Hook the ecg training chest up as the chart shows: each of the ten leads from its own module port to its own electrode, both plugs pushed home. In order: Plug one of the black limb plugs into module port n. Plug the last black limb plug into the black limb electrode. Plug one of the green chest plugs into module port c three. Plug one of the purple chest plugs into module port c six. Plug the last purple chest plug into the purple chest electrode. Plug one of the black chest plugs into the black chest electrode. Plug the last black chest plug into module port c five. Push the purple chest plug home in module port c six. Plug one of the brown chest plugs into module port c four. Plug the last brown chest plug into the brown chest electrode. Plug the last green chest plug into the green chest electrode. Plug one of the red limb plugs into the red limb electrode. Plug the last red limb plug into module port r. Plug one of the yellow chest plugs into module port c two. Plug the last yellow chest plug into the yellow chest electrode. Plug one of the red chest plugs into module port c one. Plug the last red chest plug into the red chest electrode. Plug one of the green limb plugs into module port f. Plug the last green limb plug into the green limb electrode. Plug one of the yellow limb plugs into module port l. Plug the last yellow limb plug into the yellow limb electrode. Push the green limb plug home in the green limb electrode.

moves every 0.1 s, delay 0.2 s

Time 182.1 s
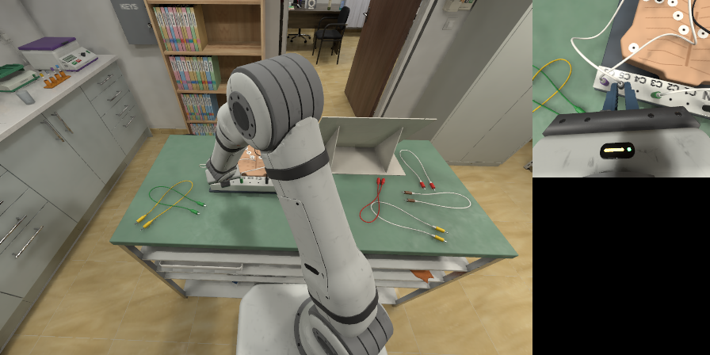C548 R456655388484584552596502527011e503532310 E500548

R500503499
hold
hold
R500503500
R500506500
R500507500
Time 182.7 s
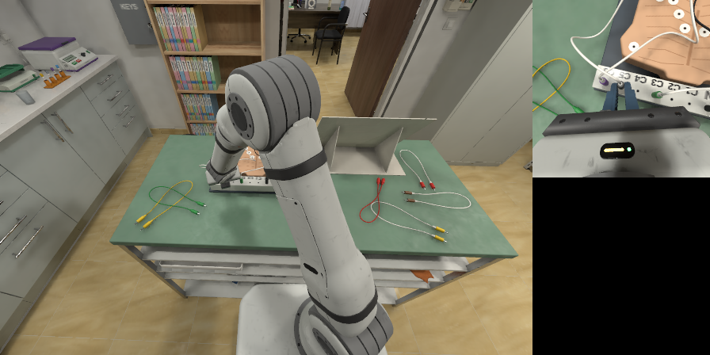C548 R456656387484584552596501527011e502533311 E500548

R500509500
R500510500
R500511500
R500511500
R500513501
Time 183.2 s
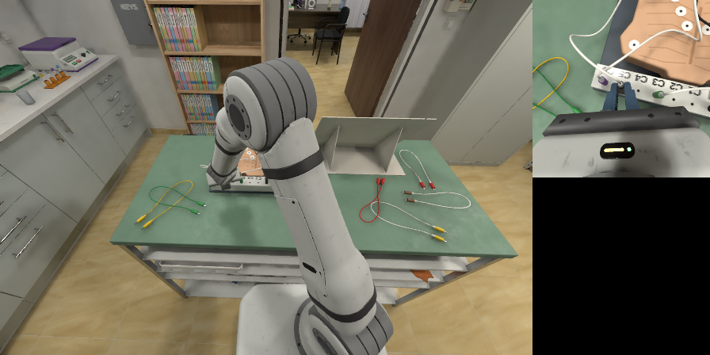C548 R456658388484583553596501527011e501534312 E500548

R500514501
hold
hold
R500509500
R500505500
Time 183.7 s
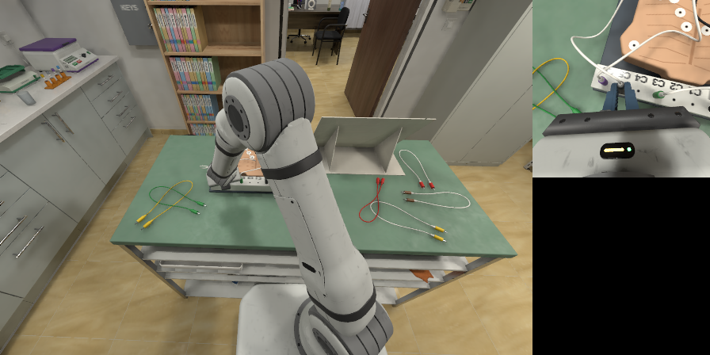C548 R455658388483582554596501527011e500534313 E500548

R500501500
R500498499
R501497499
hold
hold
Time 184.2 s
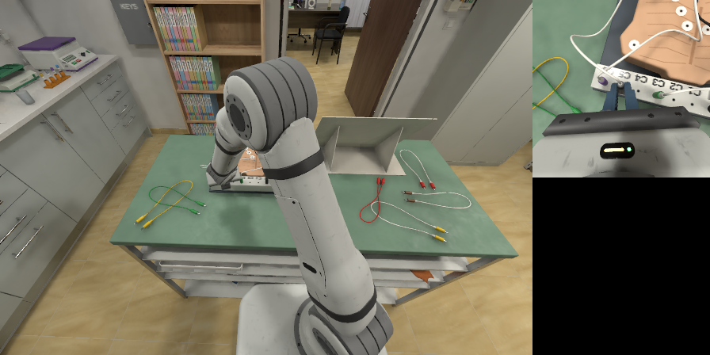C548 R456658387484584552596501527011e502534311 E500548

R501497499500500500514
R501497499500500500509
hold
R500500500
R500500500
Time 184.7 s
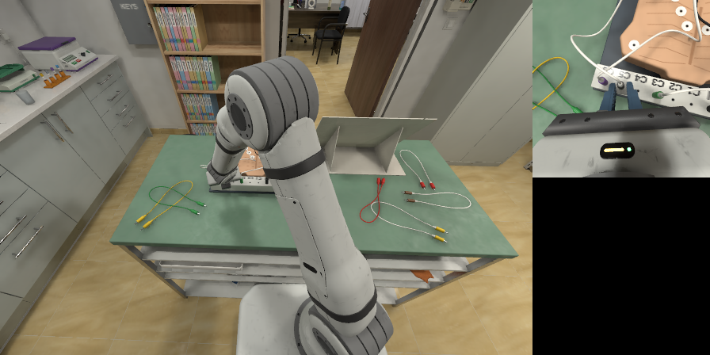C548 R456657387484584552596502527023e502533311 E500548

R501495496
R502489492
R502485490
R503485489
R503487491
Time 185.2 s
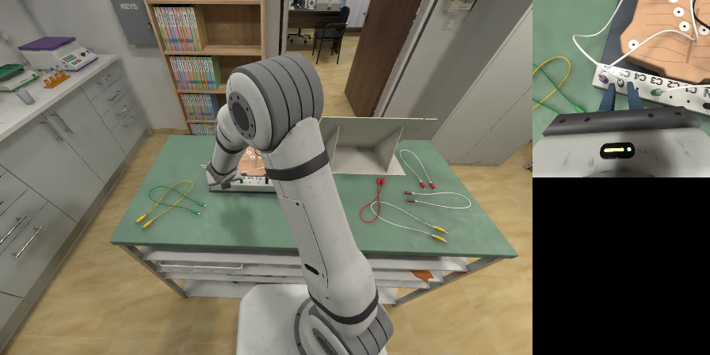C548 R457655386484584552596502527020e503532309 E500548

R503491493
hold
R500499499
hold
hold
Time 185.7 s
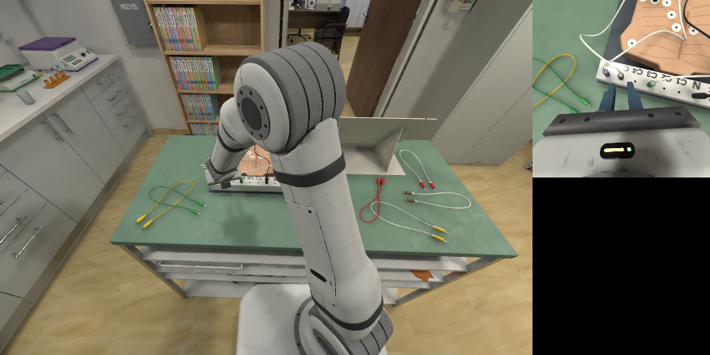C548 R458649382484584552596502527020e506528304 E500548

R497497500501501500504
R493496499
R486498500500502500500
R480503503500503501500
R480510508501503500500
R484515510501502500500
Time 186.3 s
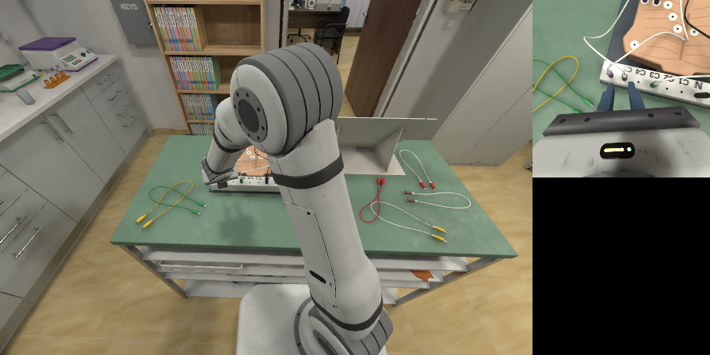C548 R454648382485584553597501526024e505528304 E500548

R490515511
R495514511
R498511509
R499507506
R499503503
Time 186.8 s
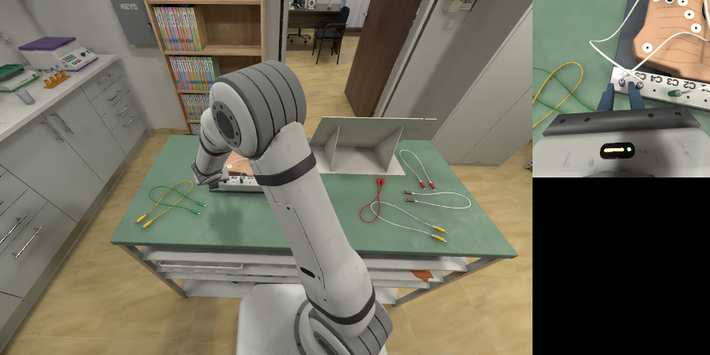C548 R447654386486583554597502523024e497535310 E500548

hold
hold
hold
R501501500500501500476
R502502500
hold
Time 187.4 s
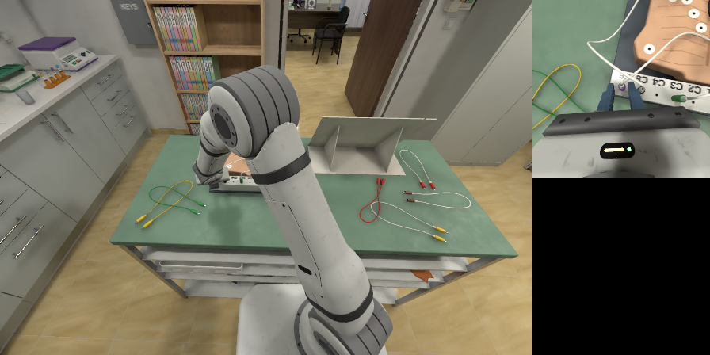C548 R447657389486583554597502523024e496536311 E500548

hold
hold
hold
hold
hold
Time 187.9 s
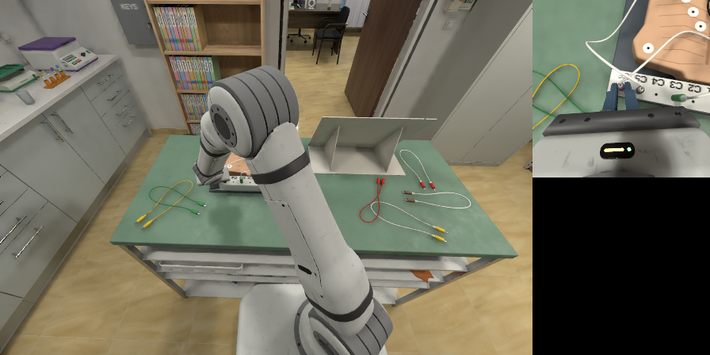C548 R447658389486583554598502522011e496536312 E500548

R500502500
R501505500
R501507500
R501509500
R501512500
R501514499
hold
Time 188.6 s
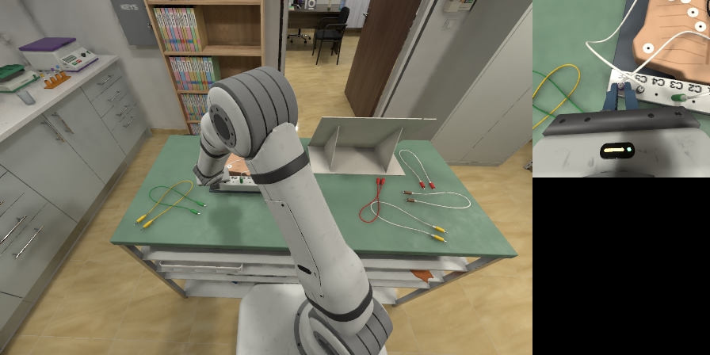C548 R447658389486582555598502522011e496537312 E500548

hold
hold
R501510499
R501506499
R501502500
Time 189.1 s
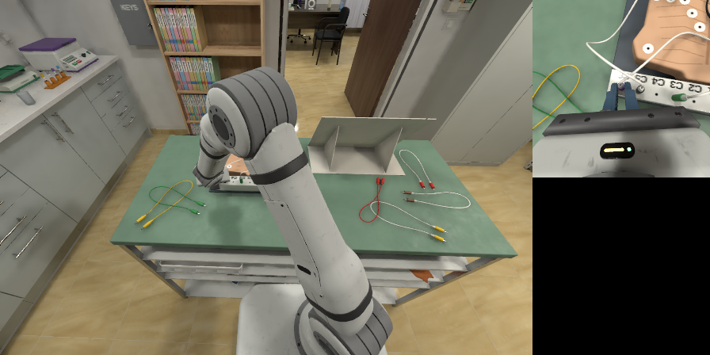C548 R447658389486582556598502522011e495537313 E500548

R501499500
R501498500
hold
hold
R501498500500500500515
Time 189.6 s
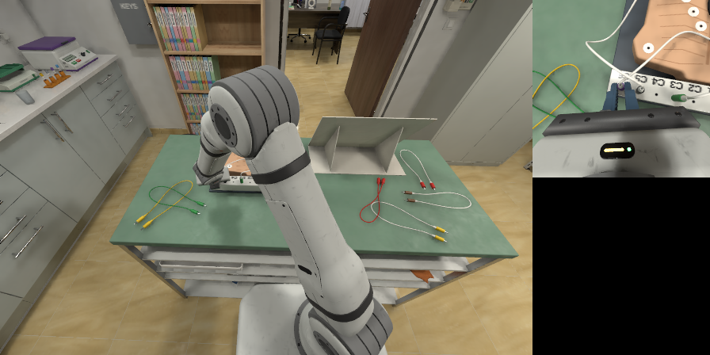C548 R447658388486583554598502522011e496536311 E500548

R501498500500500500509
hold
hold
R500499499
R500494496
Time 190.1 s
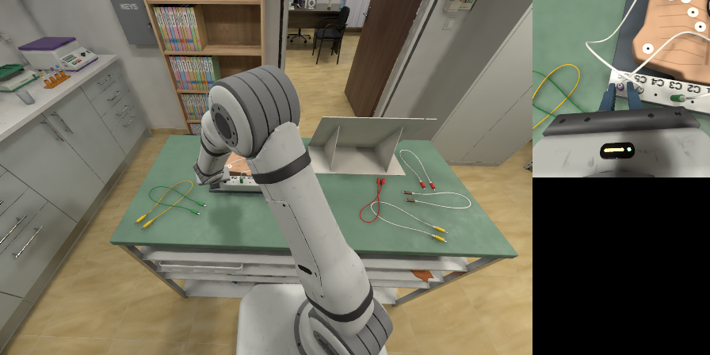C548 R447657389486583554598502522020e496536312 E500548

R501487491
R502481487
R503480487
R503484489
R502490493
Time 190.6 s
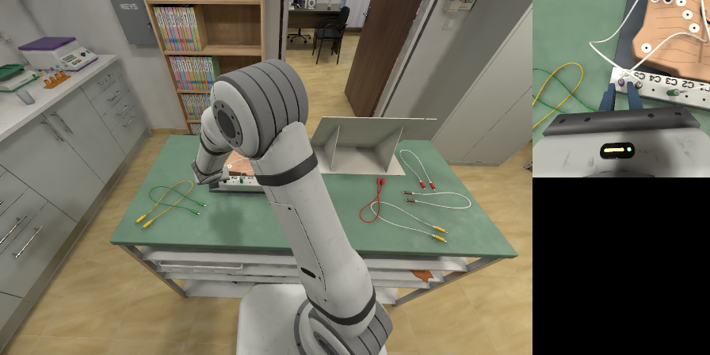C548 R448654386486583554598502522020e499533307 E500548

R501495496
hold
hold
hold
R501490498500500500510
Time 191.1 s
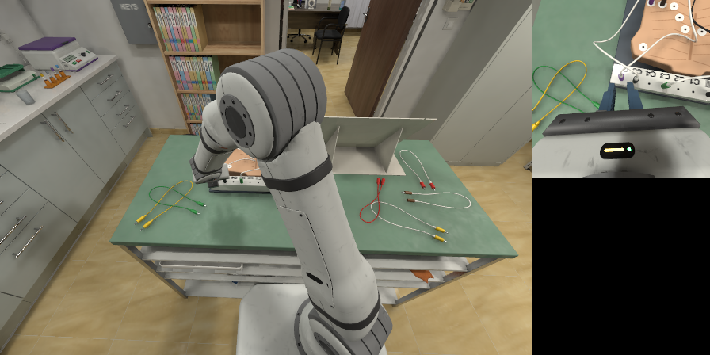C548 R449647382486583554598502522020e502529303 E500548

R504480495500501500500
R516474493499506499500
R528475493499512498500
R534485495498515497500
R535496496497517497500
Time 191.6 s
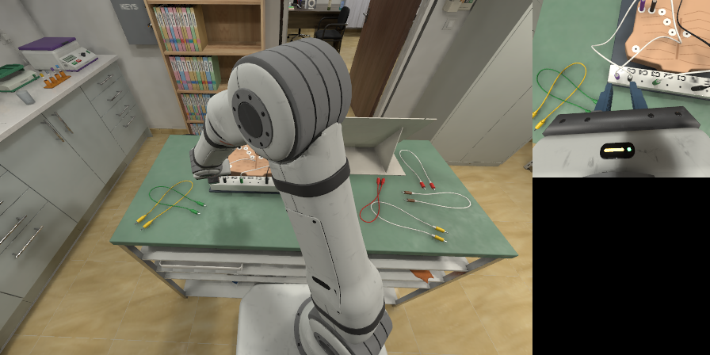C548 R453639380490584554599501516030e506526299 E500548

R535501498497518497500
R535501500497518497500
R537501500496518497500
R538502500495518498500
R538502499495517498500
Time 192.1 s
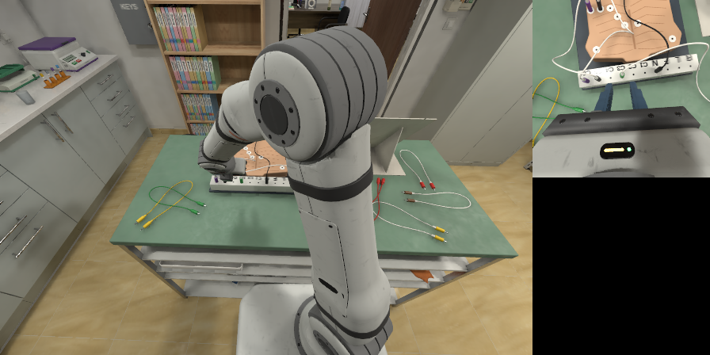C548 R471637379509586550599497488030e511523295 E500548

R539501498494517498500
R539501498494517499500
R538502499494517500500
R538503499493517500500
R538503499493517500500
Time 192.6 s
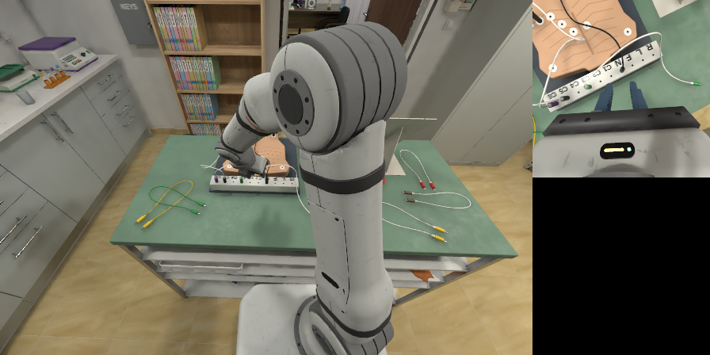C548 R492638379525590536590491458030e516522298 E500548

R539502498493516501500
R540501498493516502500
R540501498492516503500
R539502499492516503500
R540502499492516504500
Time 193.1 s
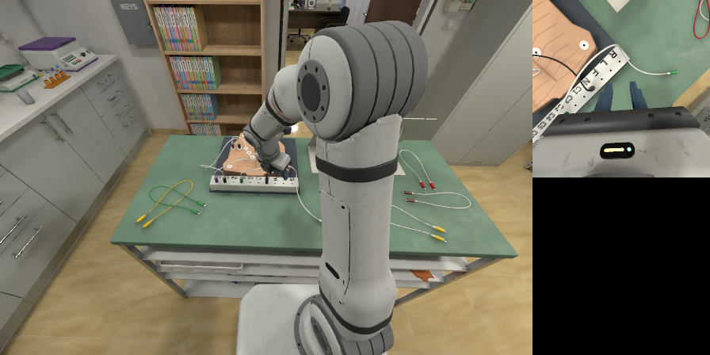C548 R513640379531594515573486433030e522523302 E500548

R541501499492515505500
R541501499493515505500
R541501499493515506500
R541502499493514507500
R541502499493514508500
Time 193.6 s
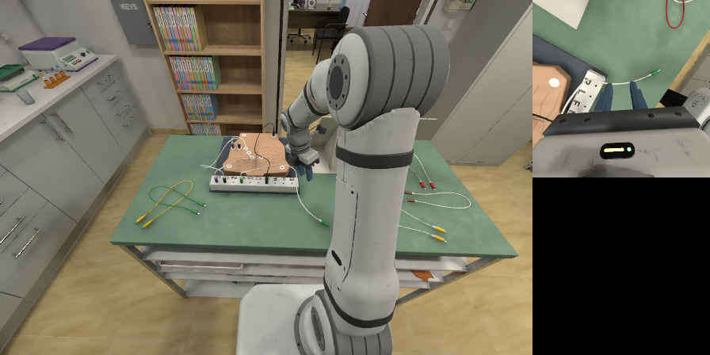C548 R538641378522597490551480416030e531524308 E500548

R540503499493514509500
R539503500494514509500
R541503500495514510500
R543502499495513511500
R545501498496512511500
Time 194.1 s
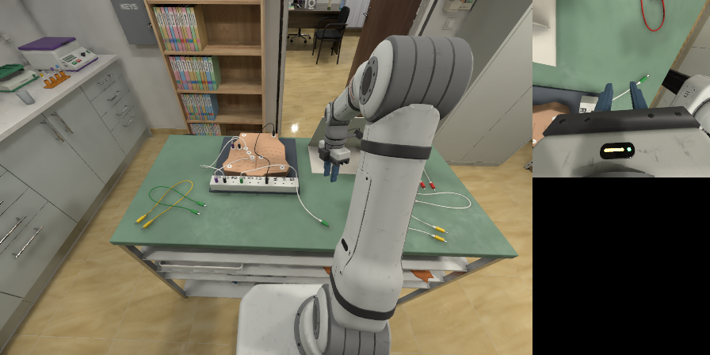C548 R560642378501597475531476408030e545528315 E500548

R544501498497512512500
R543501498498513513500
R543502498498512513500
R544503499499511513500
R544503499501511513500
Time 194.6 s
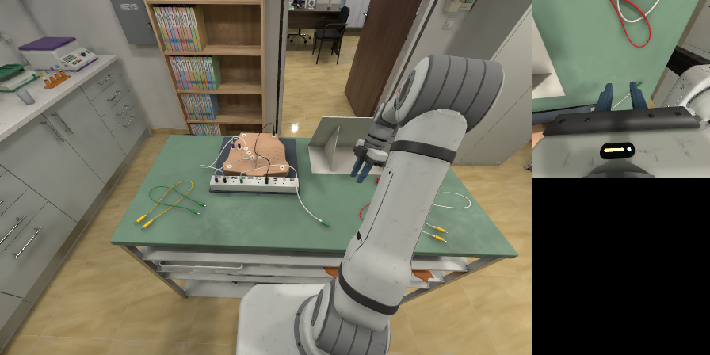C548 R584643377472592473514476404030e563535321 E500548

R544503498502511514500
R543503497503511514500
R544503497504510514500
R545502498505510514500
R545502499506510514500
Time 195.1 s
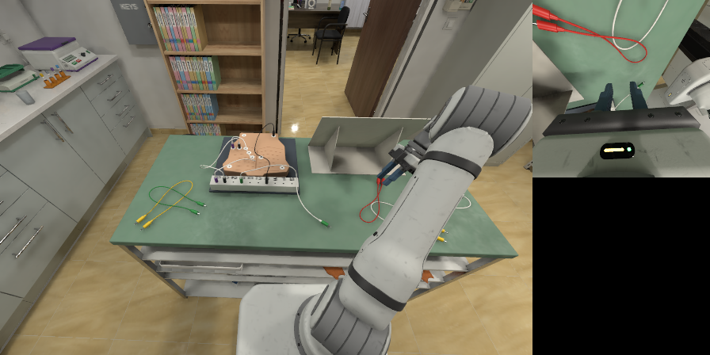C548 R608645376445582483500480402030e585547322 E500548

R544502499507509513500
R545502499508509513500
R545504500509509512500
R542514500509508511500
R535525499508506510500
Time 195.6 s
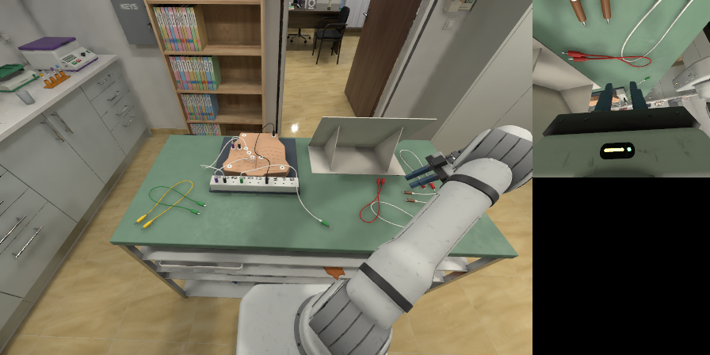C548 R633645376425566504486491401030e606566319 E500548

R522533499505504506500
R509535499503502502500
R501527500501501500500
R499519501
R500510501
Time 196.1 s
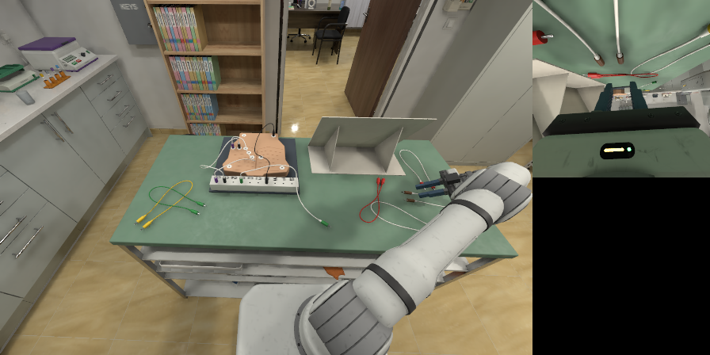C548 R646659375418555517479499402030e620589316 E500548

R500503500500500500500
hold
hold
R499502500
R499505499
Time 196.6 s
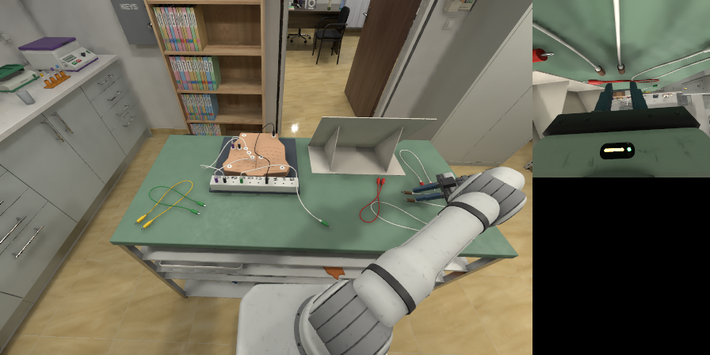C548 R646663376418555517479499402030e620593317 E500548

R500508498
R501509497500499500500
R501510498
R500510499
R500509500
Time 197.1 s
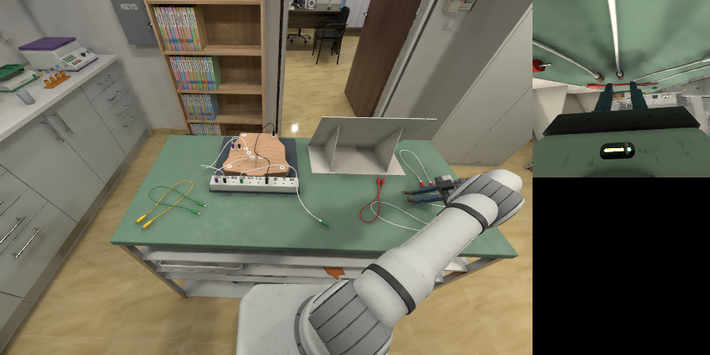C548 R646666375418555516480499402030e621594317 E500548

R500508500
R500506500
R500504499
hold
hold
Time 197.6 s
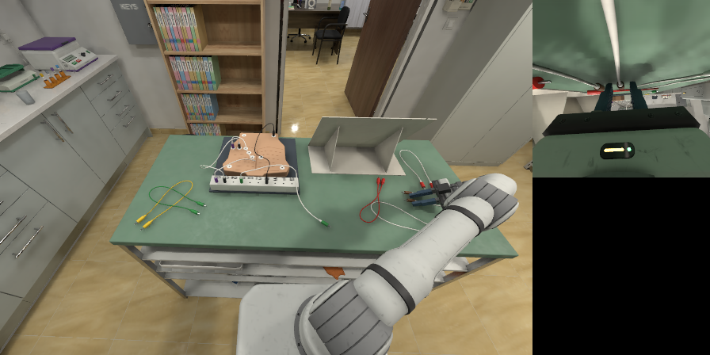C548 R646671375418555516480499402030e621598317 E500548

hold
R500501500500500500470
hold
hold
hold
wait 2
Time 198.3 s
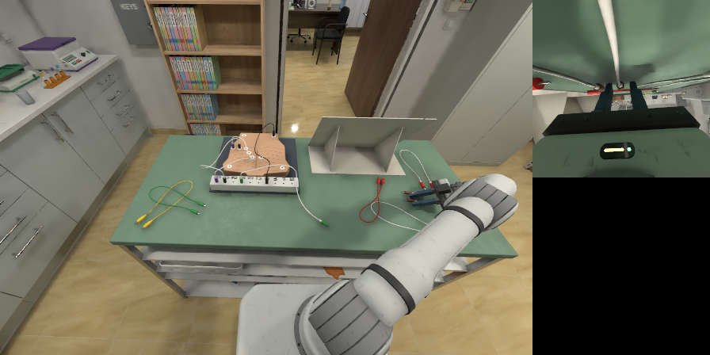C548 R646671375418555516480499402030e621598317 E500548

R500501500
hold
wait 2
R500492501
R499481501500500499500
R501467500500499496500
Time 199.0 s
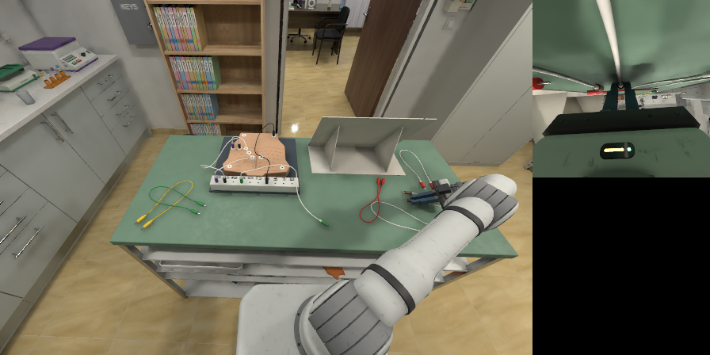C548 R646671374418555516480499402011e621598317 E500548

R502459499500498492500
R502456501500497488500
R501457503500497485500
R501457503500496484500
R501456502501496483500
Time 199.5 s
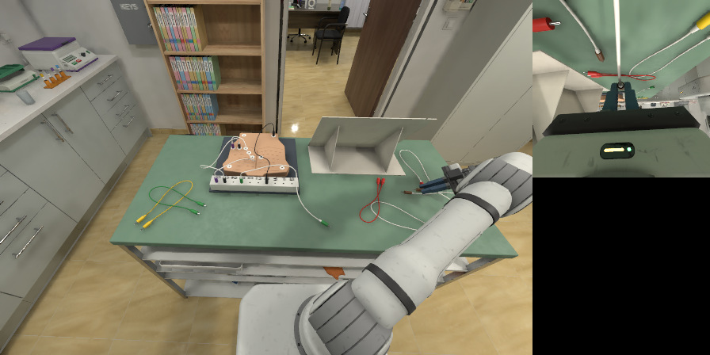C548 R646652375426566514483502402011e617582316 E500548

R502457501501496483500
R503458501500496482500
R502458502500496482500
R501457502500496482500
R501456501500497483500
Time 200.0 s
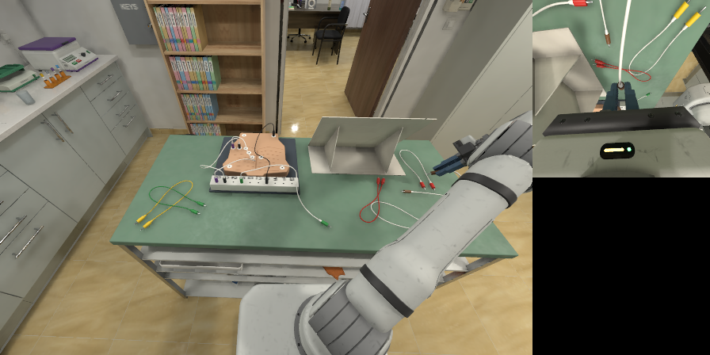C548 R647629376450586510491507401011e604558313 E500548

R501456500501497483500
R501455500501496483500
R499454501500496483500
R497455500500497483500
R495457499500497483500
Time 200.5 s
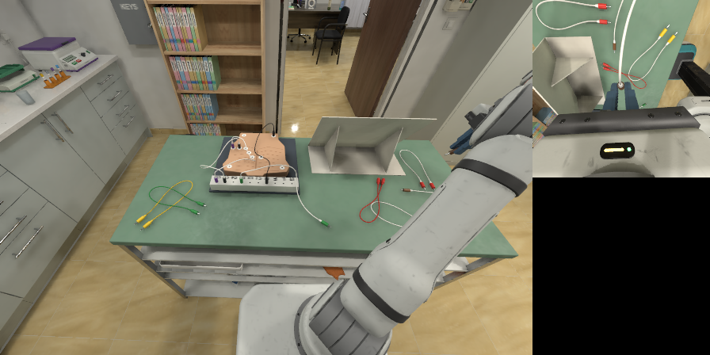C548 R648607376476597509500509400011e590541308 E500548

R494457499501496484500
R494457500500496484500
R494456500500497484500
R492455500501497484500
R490454499501497484500
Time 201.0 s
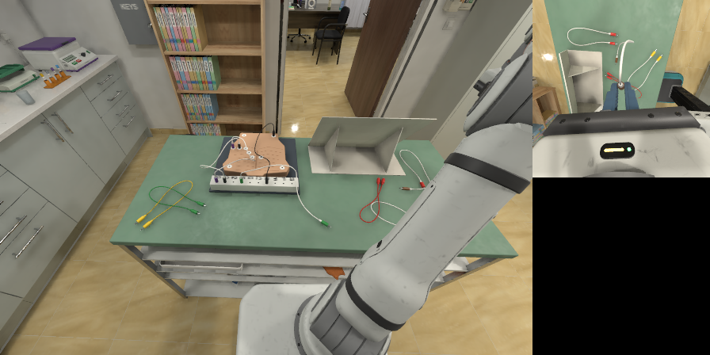C548 R645581376509599509510508401011e575529302 E500548

R489454499500497484500
R490454500500496484500
R490455500500496484500
R485458497500497485500
R478463494501497486500
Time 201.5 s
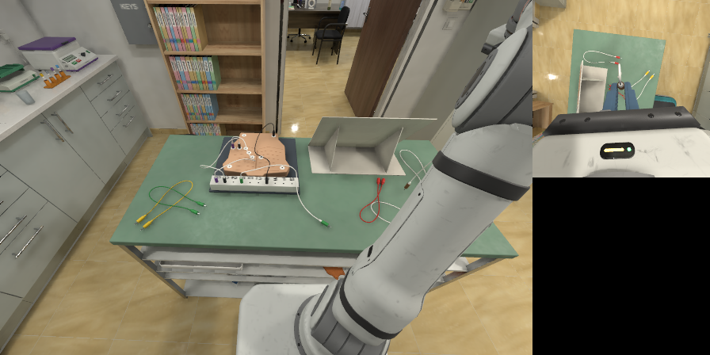C548 R640556376538592511518504402011e562522295 E500548

R469475490501497490500
R461486487500497495500
R458495487500497498500
R457499488500498500500
R456500487500498501500
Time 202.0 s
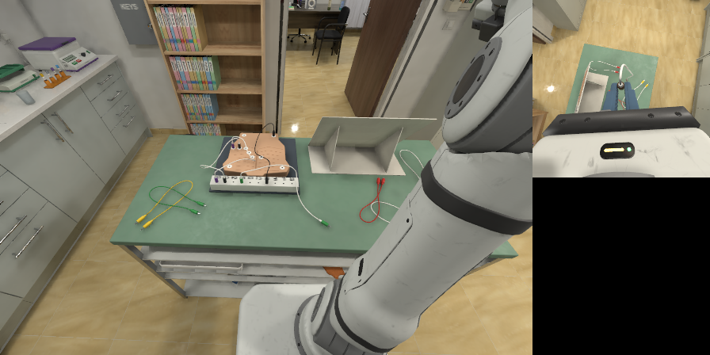C548 R624542372553583515525501403011e549516283 E500548

R455500486
R455500487500498501500
R455500489499498501500
R456501489499498501500
R457500489500498500500
